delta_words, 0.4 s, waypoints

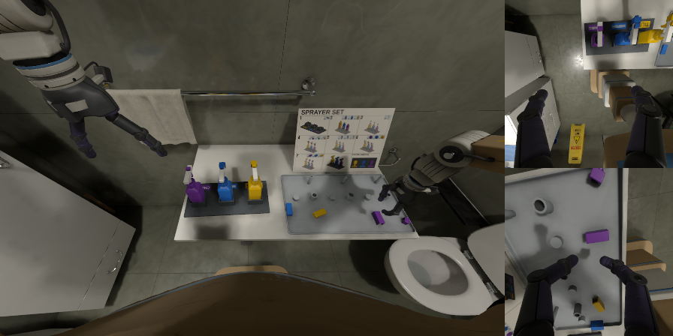R 495 591 277, 0 100 0, -18 0 -98, 33, tips 0 -25 146, 0 25 146. L -269 261 243, 0 100 0, 100 0 3, 126, tips 0 75 146, 0 -74 147. Base. Camera 687, 0 79 61, 100 0 0

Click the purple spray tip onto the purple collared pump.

R right 44 down 14 near 12 cw 8 open 1t500500500i500500500 L right 1 tipaway 0 B500500500
